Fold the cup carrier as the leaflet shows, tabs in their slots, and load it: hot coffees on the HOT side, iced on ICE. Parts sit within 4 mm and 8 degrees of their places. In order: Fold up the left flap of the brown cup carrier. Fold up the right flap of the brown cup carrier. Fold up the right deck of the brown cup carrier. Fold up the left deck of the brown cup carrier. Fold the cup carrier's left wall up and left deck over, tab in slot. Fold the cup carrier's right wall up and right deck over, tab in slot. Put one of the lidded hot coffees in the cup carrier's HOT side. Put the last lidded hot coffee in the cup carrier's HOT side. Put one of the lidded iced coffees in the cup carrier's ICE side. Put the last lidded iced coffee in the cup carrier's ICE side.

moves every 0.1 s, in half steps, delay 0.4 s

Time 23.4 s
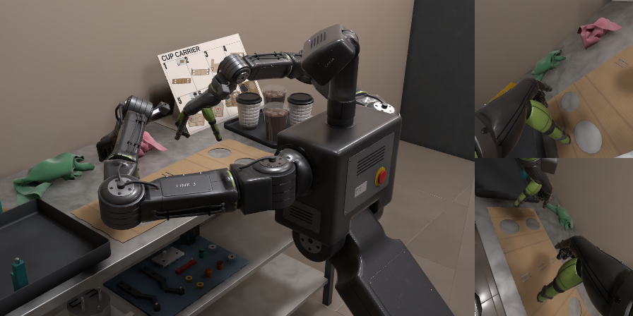C526 R471668631500600500401500510084t515488623i517606624m504567615r485574619l473586609e554631679 L422678601500600500576500434072t515512623i516395624m506456574r490460566l478462560e442650510

Rt500509501i500491501m500500499r500500499l501501497 L503510499t500491502i500509502
Rt500512501i500489501 L503542499499500502500t500488501i500511501
R500510496500498500500t500513501i500487501 L503572499501500503500t500488501i500513501
R494542487500494500500t500510497i499487491 L504594500t500490498i500511493
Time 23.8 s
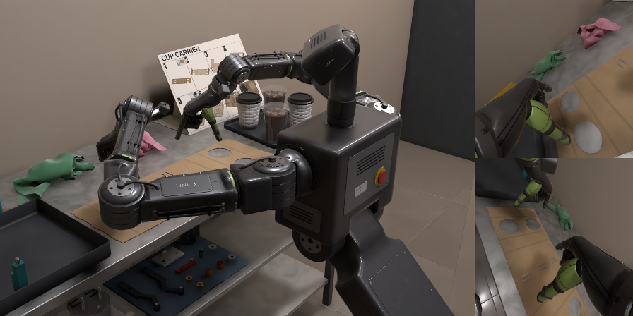C526 R471668631500600500401500510072t515488623i516605624m506544575r490540567l478538563e554631679 L422678601500600500576500434072t515512623i516395624m506456574r490460566l478462560e442650510

R487574479500490500500t500511490i500486485 L506602501t500490492i500512487e505530487
R483592474500488500500t501513483i501489483 L504590500501498503500t500490488i500505492
R482600471500486500500t500510485i500497492 L504572500t500497494i500503493
R481604468499486502500t500505491i500498496 L504556500t499497493i499501497
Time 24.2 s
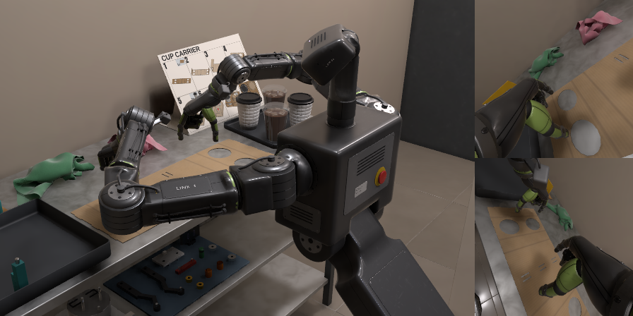C526 R471668631500600500400500510058t515497624i516596625m506544574r490540567l479539560e553632679 L422684601500600500576500434057t515503625i516405625m506456574r490460566l478462560e442654509

R482600471499488502500t499502500i500498500r500500499l500500499e477556489 L504538500t498500498
R487586479502490501500t500500499i500499499e480544486 L503518499t500498497
R492572486502492501500e491542492 Lt501499499
R497560494t500500499e498538496 L499512497t502500500
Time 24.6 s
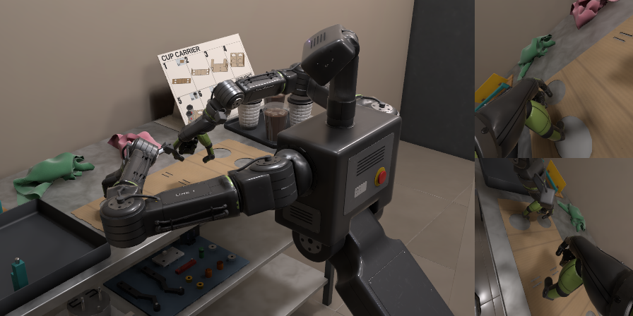C526 R467688625501600500400501501032t516514610i516578609m506544574r490540566l479539560e548643678 L423707601498600500576502435038t515489615i516417615m506456574r490460566l478462560e443660507

R500542500e499524497
R502520501r500500501
R503516502 L500510500t502501502i500500501
Rt501499500
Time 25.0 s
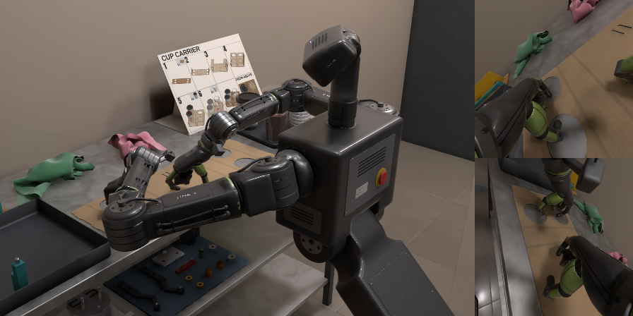C526 R464708620500600501400500492030t516516607i516577608m506544574r490540566l479539559e544654675 L423711601499600500576501435035t514488610i515419612m506456574r490460566l478462560e443662507

hold
Lt502495497i501505496
Rt501498501 Lt502495496
L498510499i501504496
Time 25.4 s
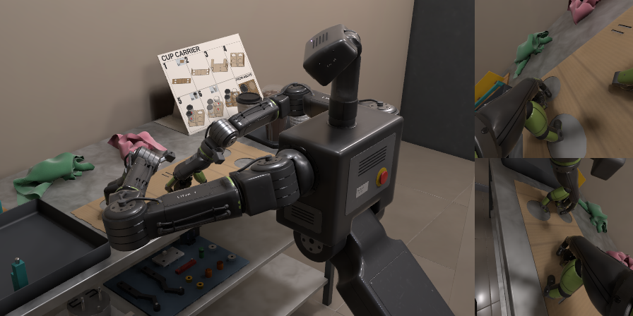C526 R464711620500600501400500492029t515517607i516578607m506544574r490540566l479539559e544656674 L423711601498600501576502435035t514487610i515419612m506456574r490460566l478462560e443661507

Ri500500501 Lt501496499i500503499
Rt502498501 Lt501495500i501505500
hold
Li501505500
Lt500498500i500505500
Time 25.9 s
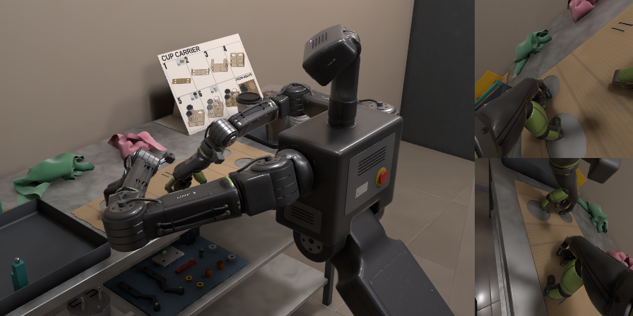C526 R463711620500600500400500492029t515517607i516577607m506544574r490540566l479539559e544656674 L423712601498600501576502435028t516483606i516424608m506456574r490460566l478462560e444662507

Li500505500
Rt502498500i500501501 Lt500501500i500501500
L500502500t500498499i501504498m500500499r500499499l501499499
Lt500493498i501509496m500500497r500500497l501499497
Ri499502501 Lt501488497i502513495
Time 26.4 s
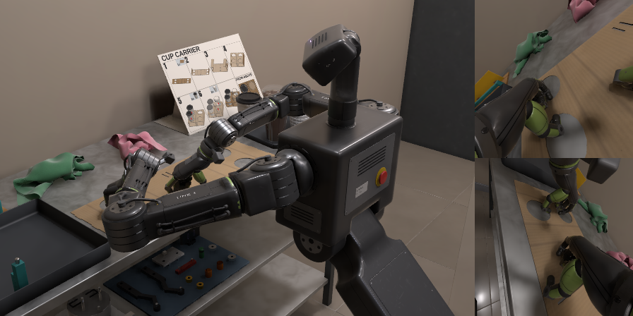C526 R463711620500600501400500492030t516516607i516577607m506544574r490540566l479539559e543656674 L423712601498600501576502435020t516478607i517429608m506456574r490460566l478462560e444662507

Lm500500497r500500497l501500497
Lt501487496i503515494m500500497r500500497l501500498
L502494501497500501500m500500497r500500497l500500498
L506476506490500506500m500500497r500500497l500500498
L512456512482500511500
L517440519479500516500m500500497r500499497l500499498
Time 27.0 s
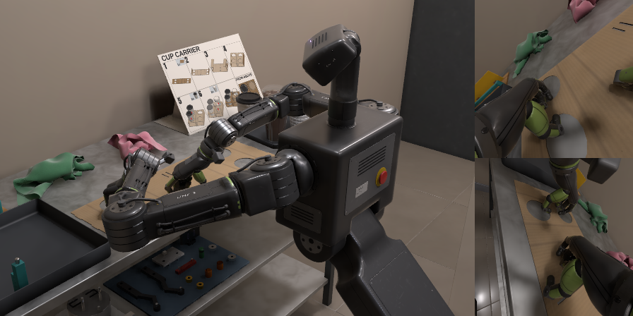C526 R463711620500600501400500492030t516516607i516577607m506544574r490540566l479539559e543656674 L423712601498600501576502435020t517478606i517430608m506456571r490460563l479461557e444662507

L524434526477500519500
Ri499503502 L533432535474502522500m500500497l500499498e485464586
L539438544473502523500
L544448548474502522500m500499498r500499499l500499498
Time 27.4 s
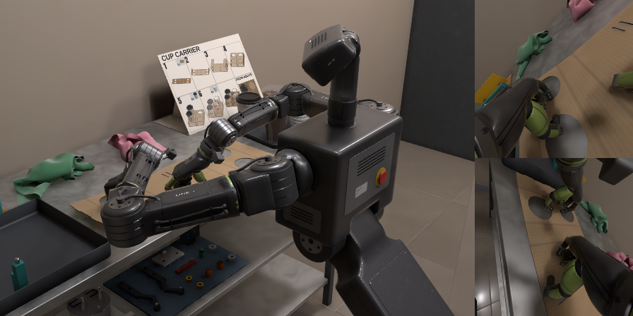C526 R463711620500600501400500492030t516516607i516577607m506544574r490540566l479539559e544656674 L423708601494600494576500435020t516478607i518430608m506456568r490460560l479461554e442660511

Rt502498501 L537464540479502516500
L518488517492502507500
L498512492505500496500t503487495m500500499r499499499
Ri499504501 L480532470516500484500
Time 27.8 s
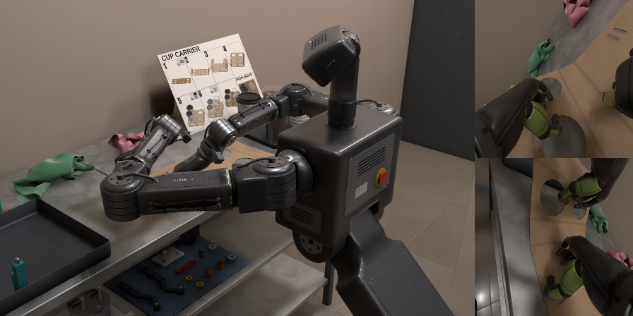C526 R463711620500600501400500492030t516516607i516577607m506544574r490540566l479539559e544656674 L427694606479595476576501435019t515477607i517430608m506456564r490459558l478459552e439654528

L473544463522502478500
L473550466522502478500
Rt502498500 L484542477516502484500
L495520488
